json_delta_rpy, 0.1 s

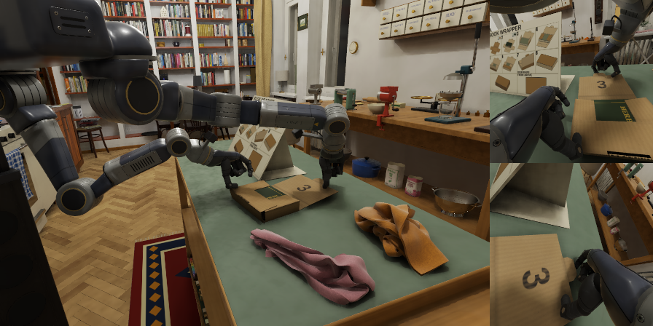R 551 -471 16, -18 -4 -98, 96 22 -18, 37, tips 15 11 113, 15 83 114, 6 43 74, -10 40 66, -21 39 60. L 417 -253 45, 10 -52 -85, -97 15 -20, 40, tips 15 -8 111, 15 -82 115, 7 -44 74, -10 -40 66, -21 -39 59. Base. Camera -268 -640 368, 83 46 -32, 48 -88 -4

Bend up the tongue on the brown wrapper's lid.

{"right": {"position": {"x": -1.8, "y": 0.7, "z": -2.6}, "rotation": {"roll": 0.1, "pitch": -0.9, "yaw": -0.1}}, "left": {"grip": 0.48}}
